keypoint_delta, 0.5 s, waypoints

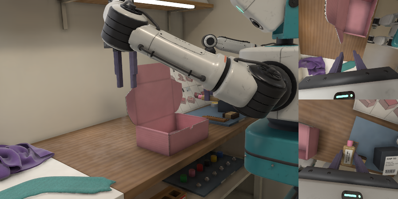R 274 255 1257, 1 100 0, 58 -1 82, 44. L -80 125 889, 0 100 0, 91 0 -41, 39. Base. Camera 380, -1 20 98, 100 4 0

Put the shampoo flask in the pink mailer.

R374502343498499506500501490 L500500500 B500500500
